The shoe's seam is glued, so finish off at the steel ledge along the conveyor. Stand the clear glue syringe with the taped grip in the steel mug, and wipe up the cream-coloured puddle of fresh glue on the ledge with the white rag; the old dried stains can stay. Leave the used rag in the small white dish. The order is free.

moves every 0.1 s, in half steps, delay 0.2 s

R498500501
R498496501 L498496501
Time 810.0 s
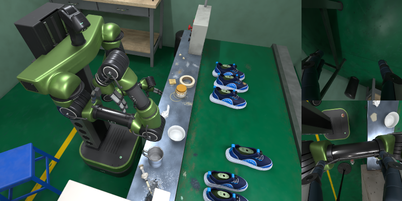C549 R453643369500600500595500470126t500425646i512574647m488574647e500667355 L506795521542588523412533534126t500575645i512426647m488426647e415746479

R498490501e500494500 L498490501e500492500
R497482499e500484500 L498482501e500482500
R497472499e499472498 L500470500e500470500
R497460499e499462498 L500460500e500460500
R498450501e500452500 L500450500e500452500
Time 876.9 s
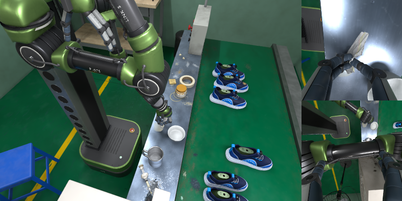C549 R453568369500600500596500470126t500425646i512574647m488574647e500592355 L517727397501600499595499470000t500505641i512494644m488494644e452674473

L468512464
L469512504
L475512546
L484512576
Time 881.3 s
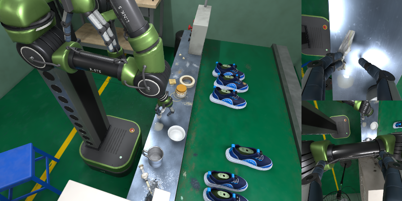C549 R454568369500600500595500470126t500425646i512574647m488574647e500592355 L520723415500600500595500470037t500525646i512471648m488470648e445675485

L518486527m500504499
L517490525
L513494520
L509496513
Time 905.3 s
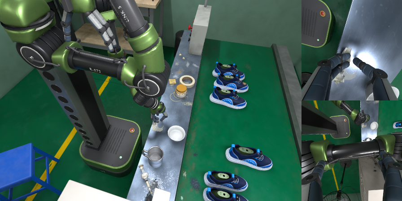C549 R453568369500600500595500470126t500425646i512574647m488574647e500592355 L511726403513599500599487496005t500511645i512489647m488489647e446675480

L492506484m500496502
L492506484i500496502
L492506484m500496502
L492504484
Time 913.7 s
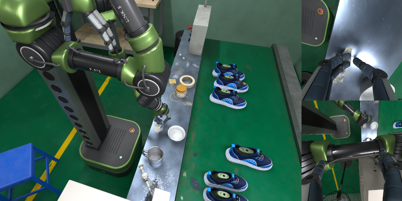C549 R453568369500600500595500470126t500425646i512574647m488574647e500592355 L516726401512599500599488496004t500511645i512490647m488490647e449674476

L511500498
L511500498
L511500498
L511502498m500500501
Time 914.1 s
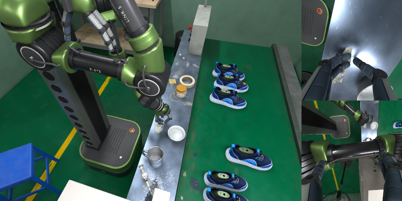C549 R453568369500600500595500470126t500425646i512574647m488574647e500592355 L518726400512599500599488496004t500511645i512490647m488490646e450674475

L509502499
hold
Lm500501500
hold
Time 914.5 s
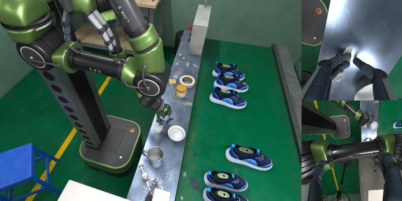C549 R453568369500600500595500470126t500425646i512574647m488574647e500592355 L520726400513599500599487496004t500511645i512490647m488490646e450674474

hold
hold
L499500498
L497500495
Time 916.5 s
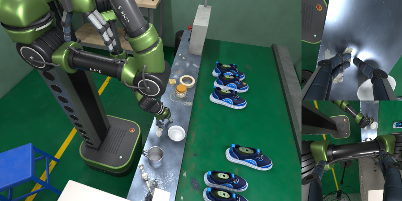C549 R453568369500600500595500470126t500425646i512574647m488574647e500592355 L518726393512599499599488496004t500511645i512491646m488490646e452673470

L492502491m500497502
L491502490i500497502
L491502490
L491502490
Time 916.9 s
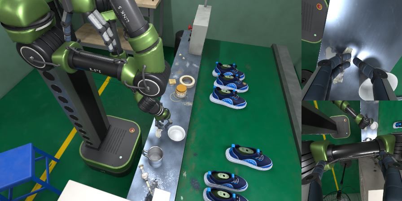C549 R454568369500600500595500470126t500425646i512574647m488574647e500592355 L517726392512599499599488496004t500511645i512490646m488490646e452673469

L492502491
L492502491m500496501
L490502492
L490502492
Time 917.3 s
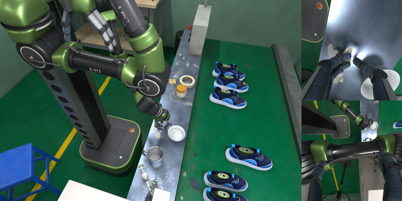C549 R453568369500600500595500470126t500425646i512574647m488574647e500592355 L516726390512599499599488496004t500511645i512490647m488490647e452673468

L490502492
L490502492
L487502492i500496501
L488502493
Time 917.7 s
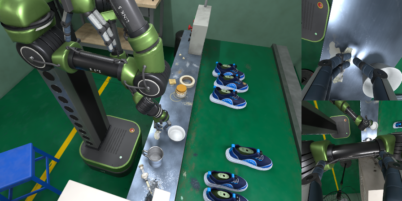C549 R454568369500600500595500470126t500425646i512574647m488574647e500592355 L515726389512599499599488496004t500511645i512490647m488489647e452673467

L487502495m500498501
L488502496
L486502497
L486502500
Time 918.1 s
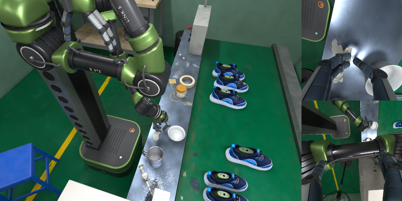C549 R454568369500600500595500470126t500425646i512574647m488574647e500592355 L513726388512599499599488496004t500511645i512490647m488490647e452672467

L487502502
L485502503
L486504505
L486504507
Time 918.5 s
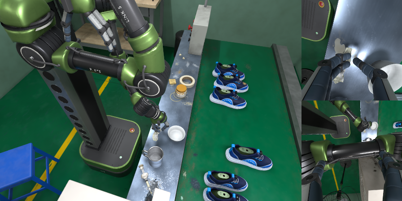C549 R454568369500600500595500470126t500425646i512574647m488574647e500592355 L512726387512599499599488496004t500511645i512490647m488490647e451673467

L487502509
L488502511
L488504511
L488504511
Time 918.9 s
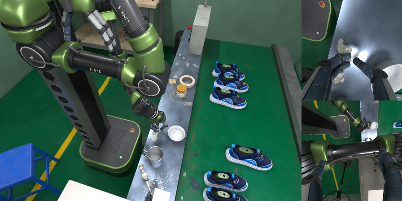C549 R453568369500600500595500470126t500425646i512574647m488574647e500592355 L510726388512599499599488496004t500511645i512490646m488490647e451673468

L489504512
L490502514
L493502514
L493504514
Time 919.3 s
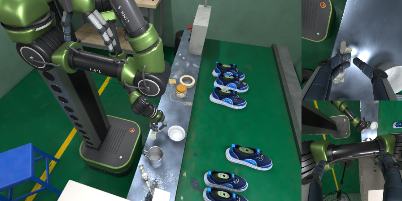C549 R453568369500600500595500470126t500425646i512574647m488574647e500592355 L509726389512599499599488496004t500511645i512490646m488490646e450673470

L493504514
L493502514
L494502516i500497502
L496502515
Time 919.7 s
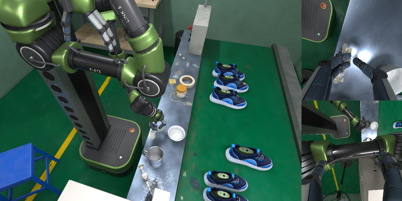C549 R453568369500600500595500470126t500425646i512574647m488574647e500592355 L508726391512599499599488496004t500511645i512490646m488490647e449674472

L497504517
L497504517
L497504517
L497502517
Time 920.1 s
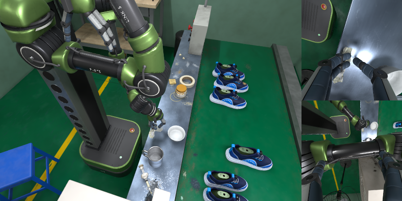C549 R453568369500600500595500470126t500425646i512574647m488574647e500592355 L507726392512599499599488496004t500511645i512490647m488489647e448674473

L497502517
L497502517
L497502517i500497501
L497504517m500499501
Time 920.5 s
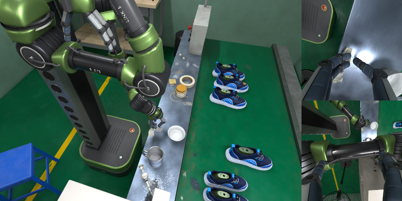C549 R454568369500600500595500470126t500425646i512574647m488574647e500592355 L507726394512599499599488496004t500511645i512490647m488489647e448674475

L497502517
L497502517
L497502514
Lm500499500
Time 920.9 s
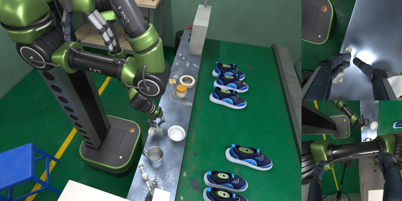C549 R453568369500600500595500470126t500425646i512574647m488574647e500592355 L507726396512599499599488496004t500511645i512490647m488490647e447674477

hold
hold
Li500498500
L498502501
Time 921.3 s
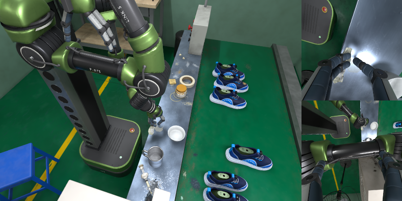C549 R453568369500600500595500470126t500425646i512574647m488574647e500592355 L507726397512599499599488496004t500511645i512490647m488490647e447674477

L495502496
L494502492
L492502488i500498501
L494502487
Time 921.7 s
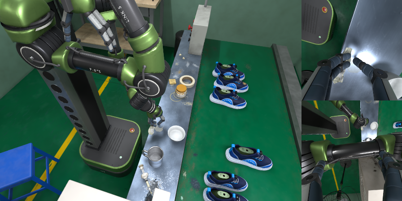C549 R454568369500600500595500470126t500425646i512574647m488574647e500592355 L506726397512599499599488496004t500511645i512490646m488490646e447674477

L494502485
L494500485500502500500
L496500483m500498501
L497502485
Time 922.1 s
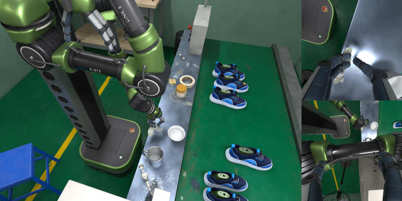C549 R453568369500600500595500470126t500425646i512574647m488574647e500592355 L506726395512599499599488496004t500511645i512490646m488490646e447674475

L499502484
L500502486
L500500486i500499501
L500500486
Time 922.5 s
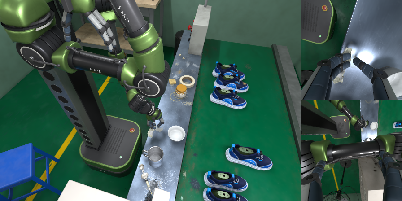C549 R453568369500600500595500470126t500425646i512574647m488574647e500592355 L506726392512599499599488496004t500511645i512489646m488490647e448674473

L502500484
L502502484i500499501
L502502484
L499500484
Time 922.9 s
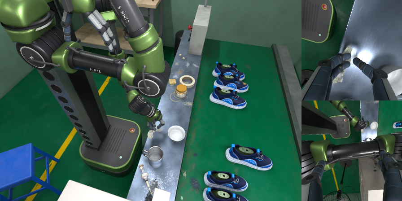C549 R454568369500600500595500470126t500425646i512574647m488574647e500592355 L506726390512599499599488496004t500511645i512490647m488490647e449673471

L499500484
L499500484
L499502484
L497502485
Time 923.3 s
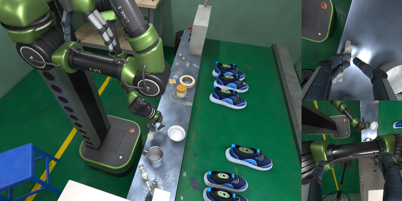C549 R454568369500600500595500470126t500425646i512574647m488574647e500592355 L506726387512599499599488496004t500511645i512490647m488490647e450673469

L497500485
L495500486500500500500
L494500485i500498501
L494502485
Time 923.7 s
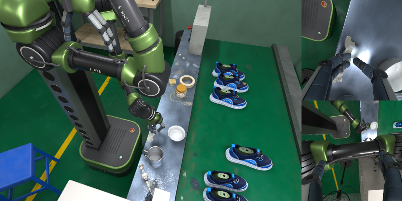C549 R453568369500600500595500470126t500425646i512574647m488574647e500592355 L506726385512599499599488496004t500511645i512490647m488490647e450673467

L494502485
L494502485
L494500485
L494500485
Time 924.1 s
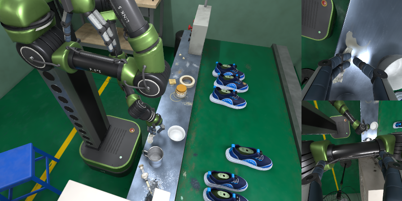C549 R453568369500600500595500470126t500425646i512574647m488574647e500592355 L505726383512599500599488496004t500511645i512490647m488490647e451672464

L493502486
L494502487
L494502487
L495502489
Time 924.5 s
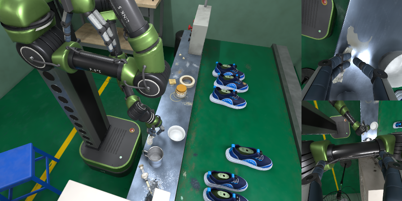C549 R454568369500600500595500470126t500425646i512574647m488574647e500592355 L505726380512599499599488496004t500511645i512490647m488490647e451671462

hold
Li500497500
hold
hold
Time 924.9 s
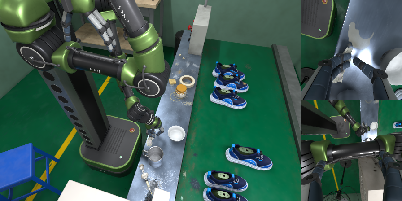C549 R453568369500600500595500470126t500425646i512574647m488574647e500592355 L504726378512599499599488496004t500511645i512490647m488490647e451671461

hold
L501502504i500498501
L511502512
L525504522502498499500
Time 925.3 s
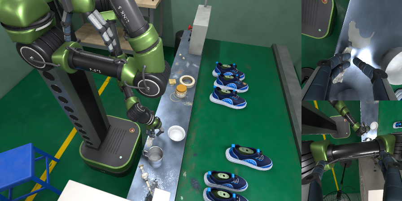C549 R453568369500600500595500470126t500425646i512574647m488574647e500592355 L504726378512599499599488496004t500511645i512489646m488490647e451671461

L536504536i500499501
L542504544
L543502553i500500501
L541502557
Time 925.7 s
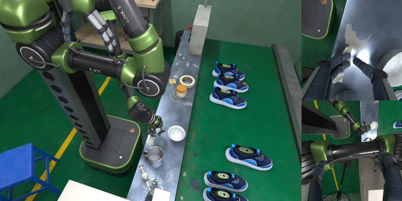C549 R453568369500600500595500470126t500425646i512574647m488574647e500592355 L508726381512599500599488496005t500511645i512489647m488490647e452671463

L536502560
L533502562
L523502562
L512504557m500499500
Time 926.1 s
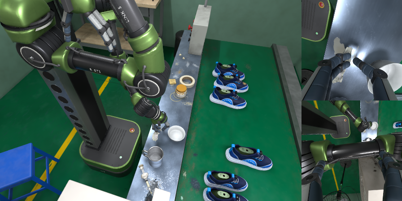C549 R454568369500600500595500470126t500425646i512574647m488574647e500592355 L514726390512599500599488496004t500511645i512490647m488490647e452673468

L494504531
L478506500
L471506471
L469508454
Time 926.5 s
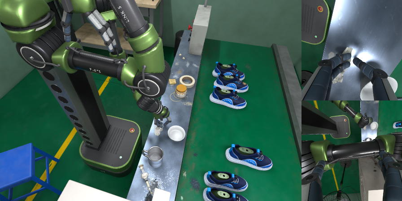C549 R453568369500600500595500470126t500425646i512574647m488574647e500592355 L516726396512599500599488496003t500511645i512491646m488490646e450674473

L470508445
L471508442i500495502m500497502
L471508447
L474508457i500493503m500495503
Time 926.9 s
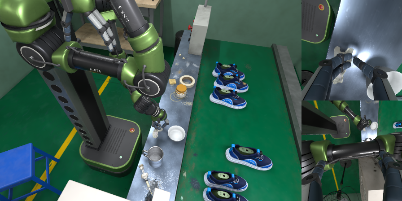C549 R453568369500600500595500470126t500425646i512574647m488574647e500592355 L511726389513599500599487496001t500511645i512493645m488493645e451673468

L479508487m500494503
L490508517i500492503m500493503
L499508544i500491503m500492503
L505508562i500490504m500491504
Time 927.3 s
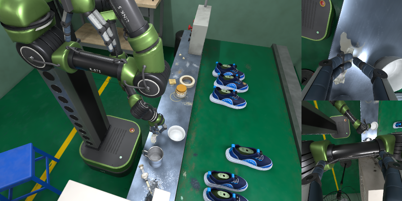C549 R453568369500600500595500470126t500425646i512574647m488574647e500592355 L508726384513599500599487496001t500511645i512494645m488494645e451672465

L508508569
L510508573i500491504m500492504
L510508573i500492503
L510508573
